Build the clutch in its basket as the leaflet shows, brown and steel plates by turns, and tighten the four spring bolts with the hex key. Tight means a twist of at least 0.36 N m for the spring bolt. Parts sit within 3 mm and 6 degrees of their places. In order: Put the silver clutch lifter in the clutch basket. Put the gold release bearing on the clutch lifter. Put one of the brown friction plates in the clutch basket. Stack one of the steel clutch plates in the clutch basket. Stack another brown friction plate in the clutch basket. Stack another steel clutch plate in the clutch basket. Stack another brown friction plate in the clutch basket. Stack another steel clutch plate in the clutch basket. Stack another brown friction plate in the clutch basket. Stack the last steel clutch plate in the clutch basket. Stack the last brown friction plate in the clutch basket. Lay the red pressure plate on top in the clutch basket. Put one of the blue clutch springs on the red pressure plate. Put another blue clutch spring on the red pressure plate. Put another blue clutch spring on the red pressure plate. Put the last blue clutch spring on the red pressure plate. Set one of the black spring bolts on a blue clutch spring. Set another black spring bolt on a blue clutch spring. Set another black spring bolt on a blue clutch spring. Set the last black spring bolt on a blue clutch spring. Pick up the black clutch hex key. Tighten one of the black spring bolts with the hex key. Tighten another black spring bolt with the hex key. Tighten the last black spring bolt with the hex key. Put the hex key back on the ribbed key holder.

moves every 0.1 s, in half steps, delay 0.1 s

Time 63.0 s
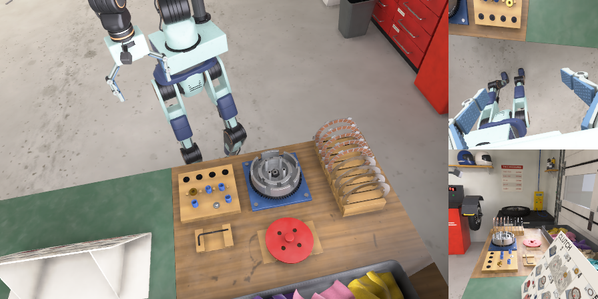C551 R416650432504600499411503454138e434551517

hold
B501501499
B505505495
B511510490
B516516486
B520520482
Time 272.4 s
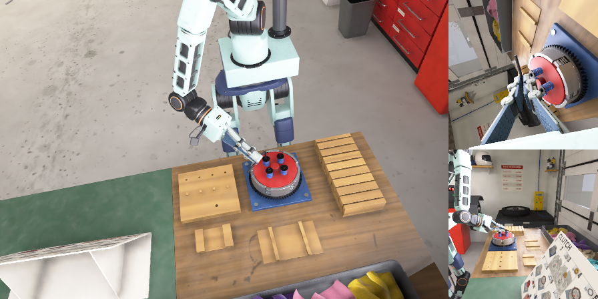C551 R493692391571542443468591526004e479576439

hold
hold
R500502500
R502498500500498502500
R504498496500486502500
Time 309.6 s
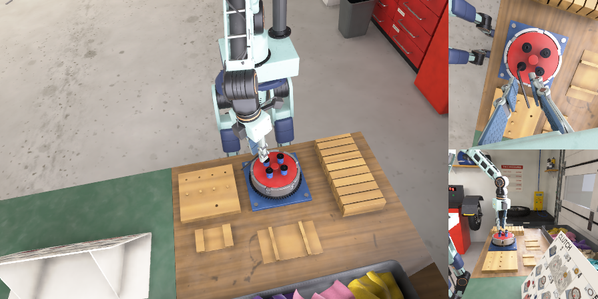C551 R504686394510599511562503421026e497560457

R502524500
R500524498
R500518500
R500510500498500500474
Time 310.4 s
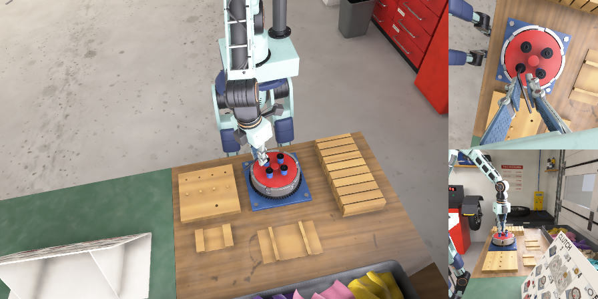C551 R504692393510599511561503421007e496562454

hold
hold
R502498502496500506500
R504498504490502514500
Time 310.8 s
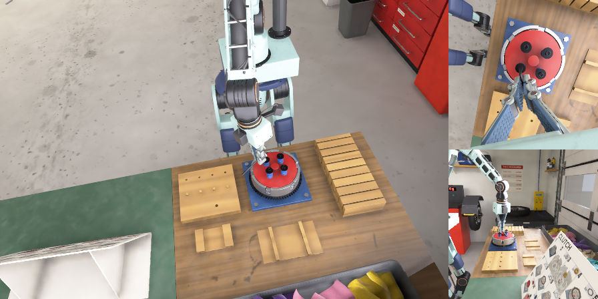C551 R504692393510599511561503421003e496562454

R504498506490516514500
R500500508494532510500
R498502510500554504500e524496511
R496502514502576500500e524498507
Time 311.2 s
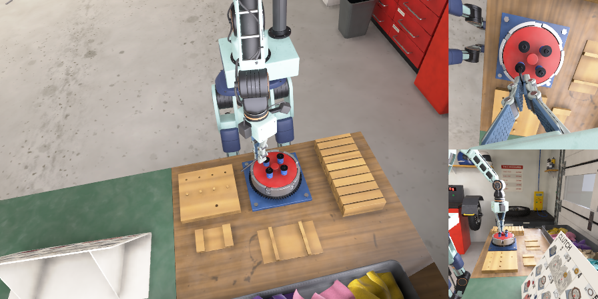C551 R504691394501600503552502415003e501559459

R498502516502584500500
R500502516502584500500
R502502516502586498500
R504502516502586498500
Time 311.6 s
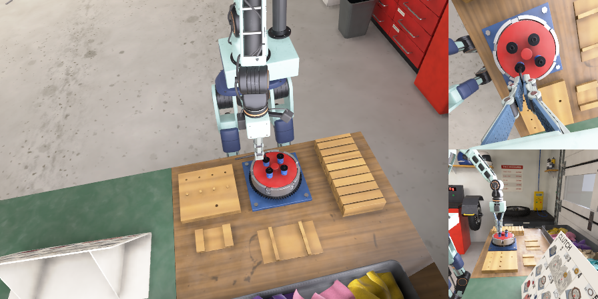C551 R502691395502600502497502400003e506558461

R506502516502586498500
R508502514502584498500
R510502514502584498500
R512502512500586498500
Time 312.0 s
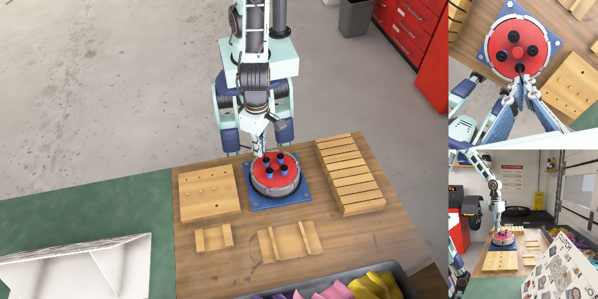C551 R500691397503600500440502420003e509558463

R514502510500584498500
R514502508500584498500
R516502504500584496500e526504501
R516502502500586498500
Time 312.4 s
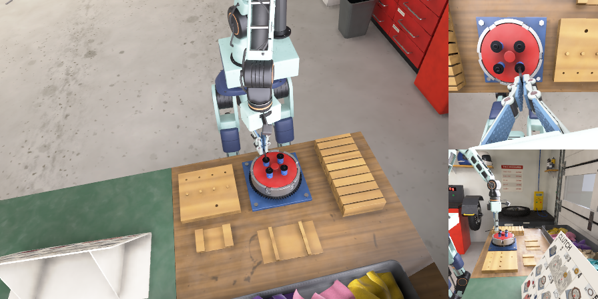C551 R500691399502600498405502469003e513557464

R516500500500588498500
R516500498500586498500
R516500494500584498500
R516500492498586498500
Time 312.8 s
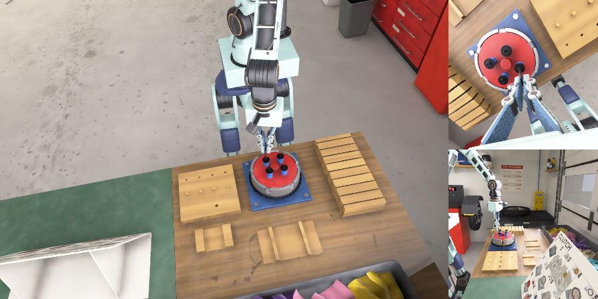C551 R501691402501600497404502529003e519558465

R514502490498586500500
R512500488498586500500
R510500486498586500500
R508500486498586500500e538516497
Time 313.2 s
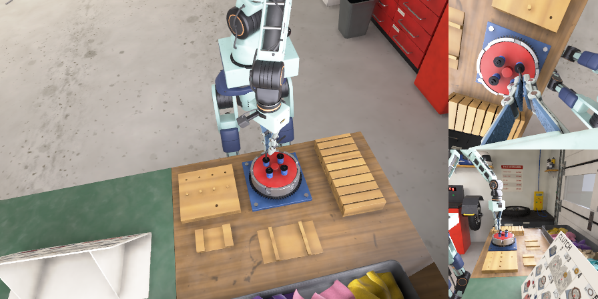C551 R504691403499600497439502579003e525561464

R504502484498588500500e542518495
R502502484498586502500
R500502484498584502500
R498502486498582502500
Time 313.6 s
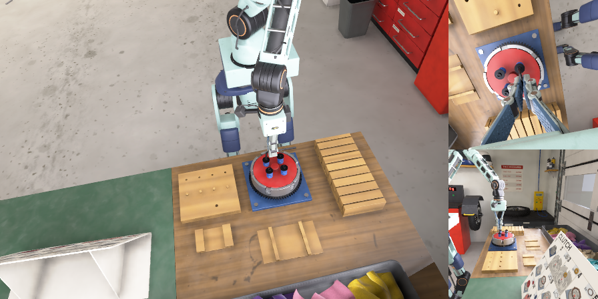C551 R506691403498600498496502600004e533564462

R498502486498574502500
R496502490498562502500
R496502492500548502500
R496502492500536502500
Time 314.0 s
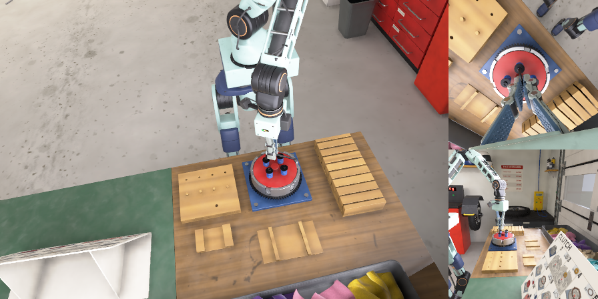C551 R508691402498600499544502590004e538567461

R498502494500522502500
hold
hold
R498502494500516502500
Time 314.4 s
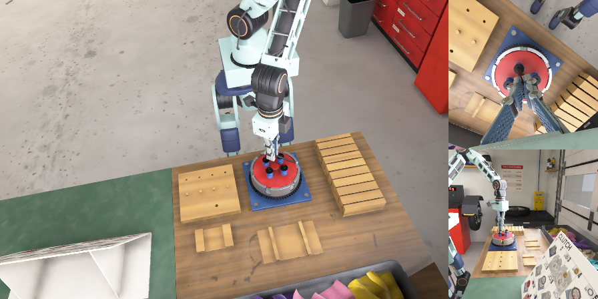C551 R509691401498600499556502583005e539569460

R496502494500526502500
R496502492498534502500
R494502492498542502500
R496502492500548502500
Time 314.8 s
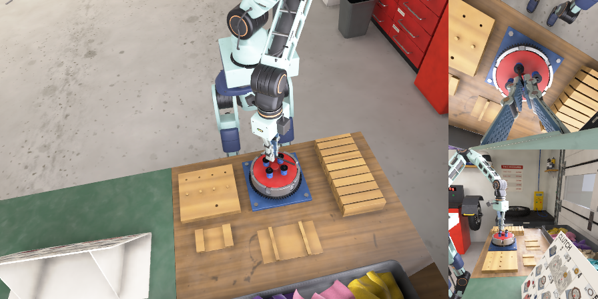C551 R509691401498600500566502575006e541570460

R496502492500552502500
R496502492500552502500e528520497
R494504492498550502500e526522497
R494504494498548502500e522518497
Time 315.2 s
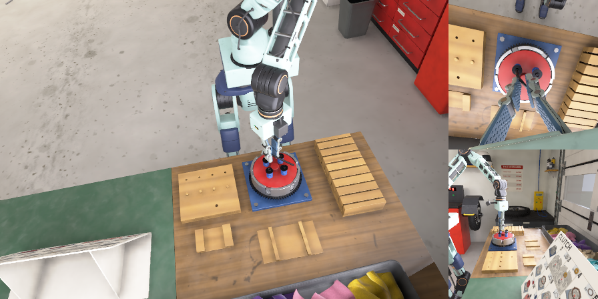C551 R510691400497600501586502552014e545572460

R494504494498542500500
R492504494500536500500
R492504494500530502500
R492504496498524502500
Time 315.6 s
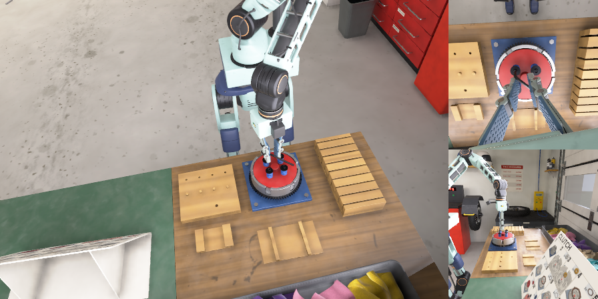C551 R512691400497600502595502532020e548574459

R492504496
hold
hold
R494504496500508502500
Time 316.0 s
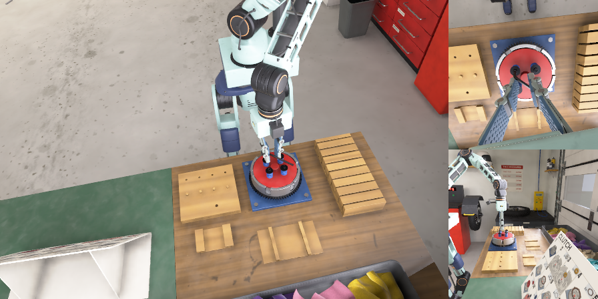C551 R512691399498600501596502528022e548574460

R494504496500498502500
R494506498500486502500
R494506498500474502500
R496506500500464502500
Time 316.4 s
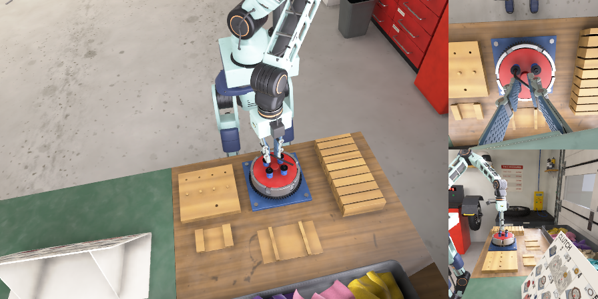C551 R511691400498600501593502536019e547573460

R496506500500458502500
R498506500500456502500
R498506500500456500500
R498504502502462500500
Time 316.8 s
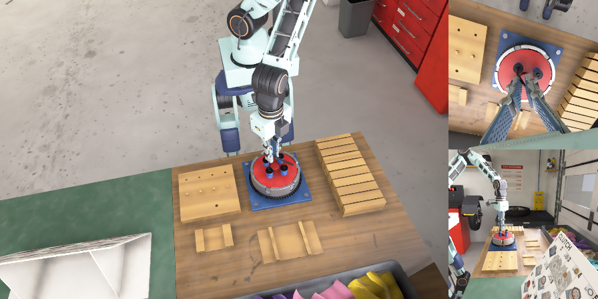C551 R510691400496600499575503566008e543571460

R498504502502466500500
R500504504500474500500
R500502504500482502500
R500502502500490500500
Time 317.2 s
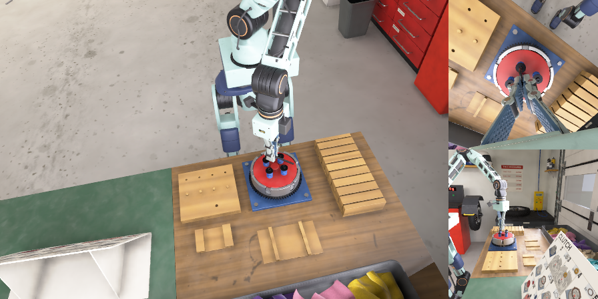C551 R508691400497600499555503584003e539569460

R498502502
R498500502500498500500
hold
R498498500
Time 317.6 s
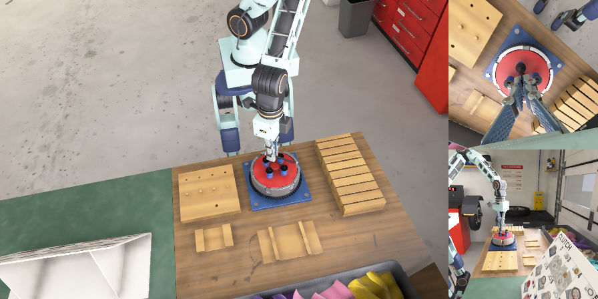C551 R508691401497600498551503586003e539568460

R500480500e506498510
R508462494
R535468477500494500500
R557488459502488500500
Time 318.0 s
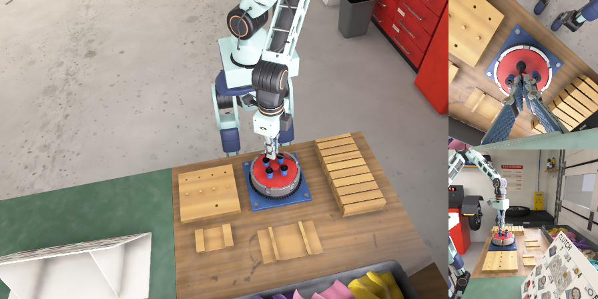C551 R509687400497600498551503586003e539567463

R557502459502490500500
R543504471500494500500
R522506485498496498500
R508510492
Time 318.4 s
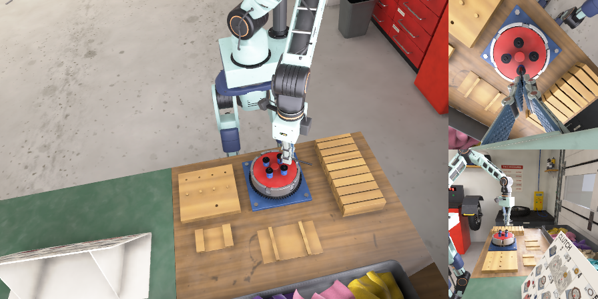C551 R519686392496600499545502589003e544571460

R502510496
R502504500
hold
hold
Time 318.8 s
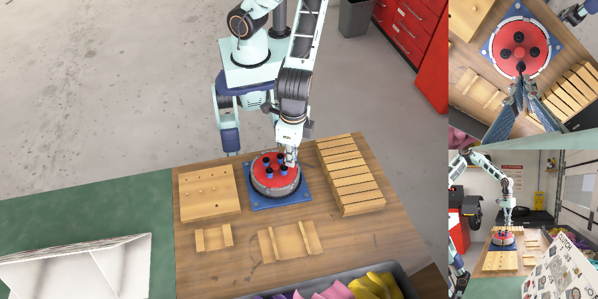C551 R521688391497600499544503590003e544572459

R500502500
R502506500
R502510498
R500510498
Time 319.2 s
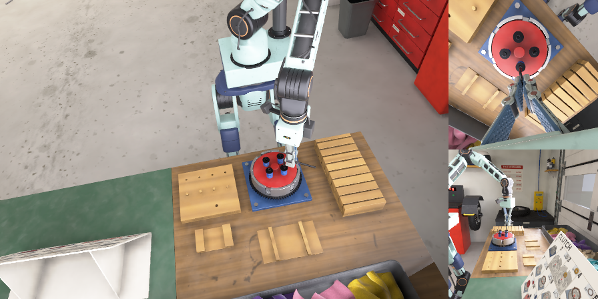C551 R521688391497600499544503590003e544572459

R498508500
R498506500
R500504500
hold
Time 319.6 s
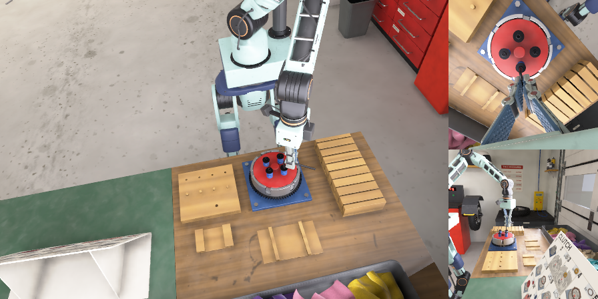C551 R521690391497600498544503590003e544573458

hold
R500500500500500500514
R500500500500500500507
hold
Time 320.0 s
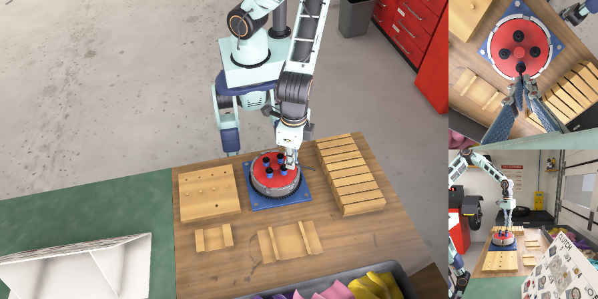C551 R521690391497600499544503590009e544573458

hold
R500496500
R502478502
R508462504500500500487
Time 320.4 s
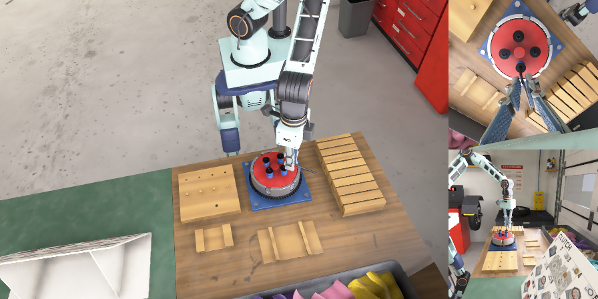C551 R521689391497600499544503590013e544573458

R534474513
R556500521
R542524517
R516536506
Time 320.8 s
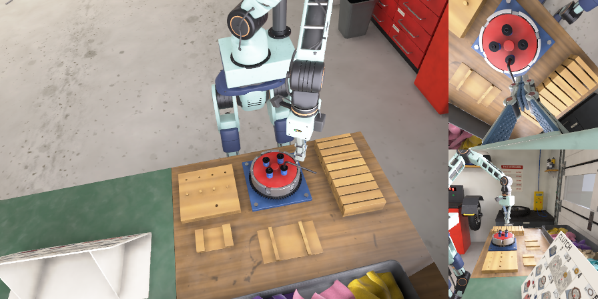C551 R529686394497600498544503590000e545571464

R502532500500500500500
R500520500
R500508500
hold
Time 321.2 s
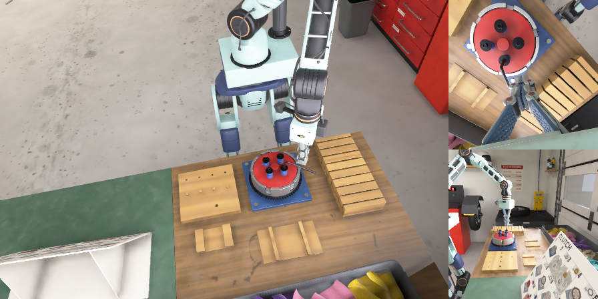C551 R530692395496600499544503590000e548573462

hold
hold
R494500484500488500500
R487500464500476500500
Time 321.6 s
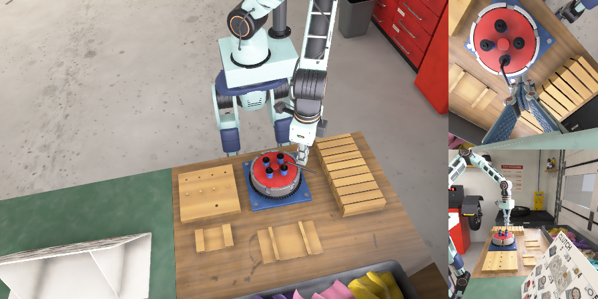C551 R529692394497600498543503590000e548573462

R467502443500474500500e487522454
R447502439500474500500
R423500460500474500500
R402498494500472500500
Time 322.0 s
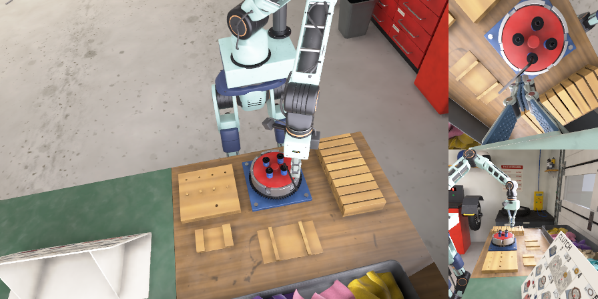C551 R520692382497600498524502597000e544577453

R413498540498472500500
R438500577498474500500
R486500594500474500500
R530500591500474500500
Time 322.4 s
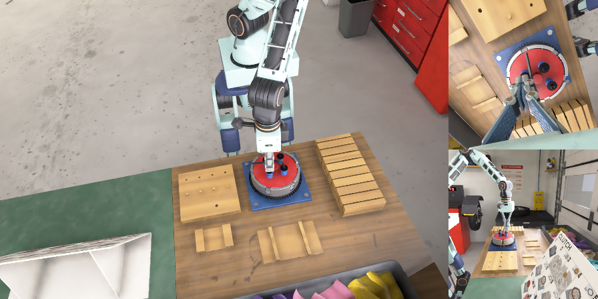C551 R503692393498600497504503600000e534571453

R570500566500474502500
R593498528502472502500e531494541
R593500476502474502500e542520501
R578502438502474500500e539534469
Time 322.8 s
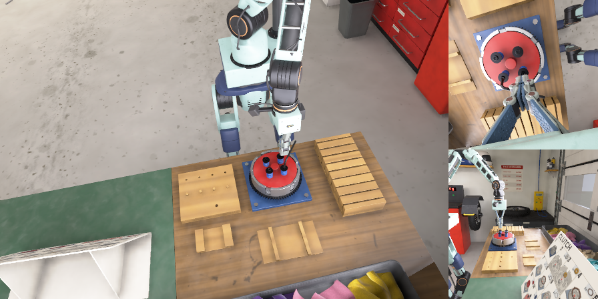C551 R517692402498600496483504598000e535564465

R534502411502472498500
R488500402500472498500
R440500421500474498500
R409498456500474498500
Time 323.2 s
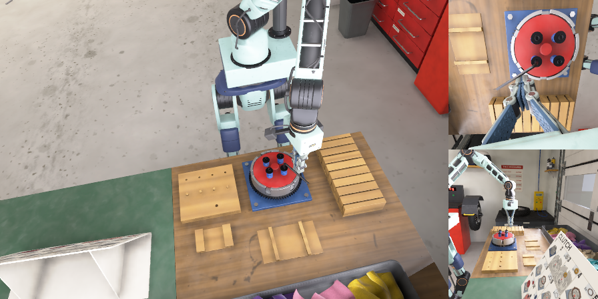C551 R521692383498600497463502593000e540572455

R402498506498474498500
R415500550498474500500
R452500585498474500500
R498502600498474500500
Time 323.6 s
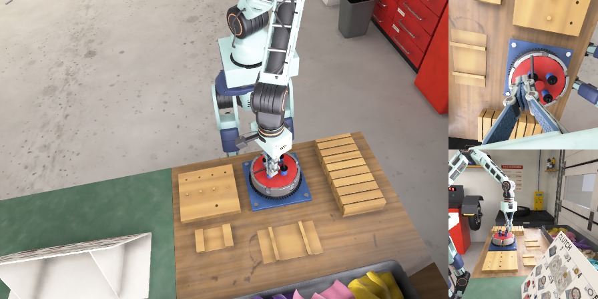C551 R502692386500600496445503584000e529570450

R548500585500474502500
R583500558502472502500
R596500506502472502500e536506521
R591500462502474500500e544524489
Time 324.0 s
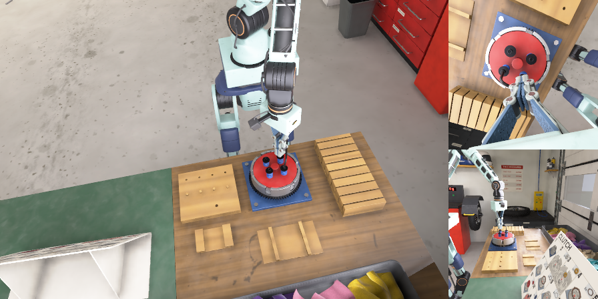C551 R513692401500600495429503570000e527561463

R562500425502474500500
R522502405500474500500
R468502411500474498500
R428500432500474498500
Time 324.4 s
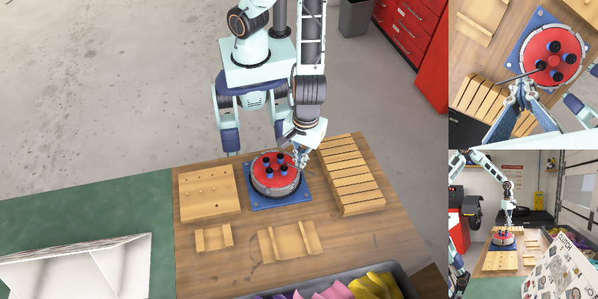C551 R523692383500600497416502555000e534568456

R405500476498474498500
R403500520498472498500
R428498564498474498500
R462498591498474500500
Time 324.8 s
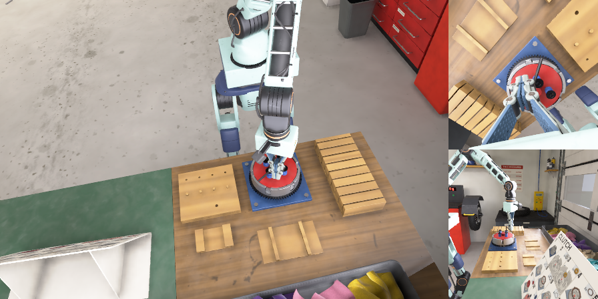C551 R504692380502600497407503536000e525569449

R514500594500474502500
R558500579502474502500
R587500536502474502500
R598500494502472500500e540510507
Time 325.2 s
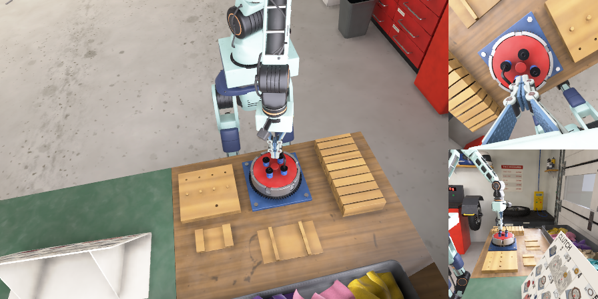C551 R510692397503600496402503517000e520560461

R579500448502474500500e541528473
R552500415500474500500
R500500404500474500500
R454500415500474498500
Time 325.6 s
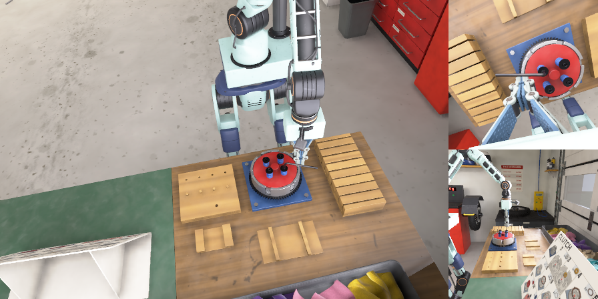C551 R525692384502600497400502497000e528565457

R417500446500472498500
R400500490498474498500
R405500536498474500500
R430500572498474500500
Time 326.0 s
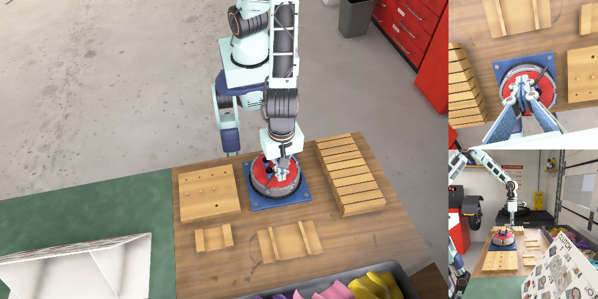C551 R508692375503600498403503477000e520569448

R476500595500472500500
R518498598500474500500
R560500581500474502500
R587500552502474502500
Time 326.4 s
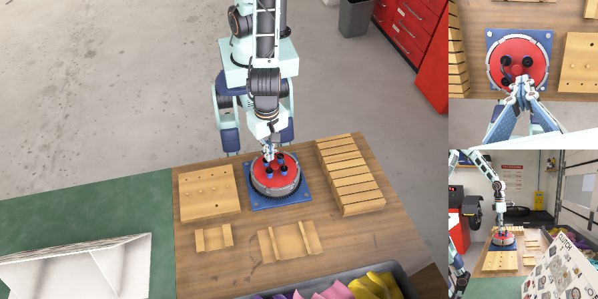C551 R506692395504600498410503457000e513560459

R600500506502474502500e538504507
R595502466502474500500e545520479
R572502430502472500500
R538500409502474500500
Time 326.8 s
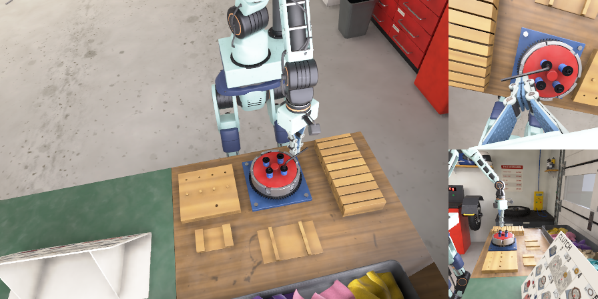C551 R527692393503600499420502440000e520560462

R498498398500474498500
R462500403498474498500
R426500426498472498500
R401500458498472498500
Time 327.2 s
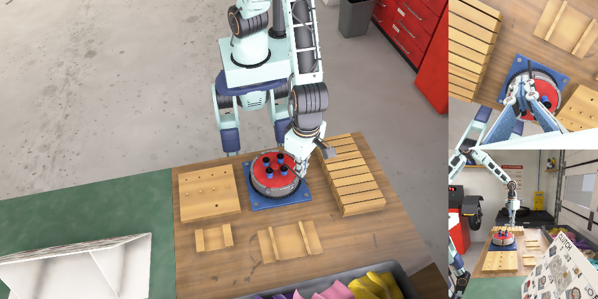C551 R526692373503600501434503425000e522568449

R394498501496474498500
R401498540496474500500
R426498562498474502500
R452498569500474502500
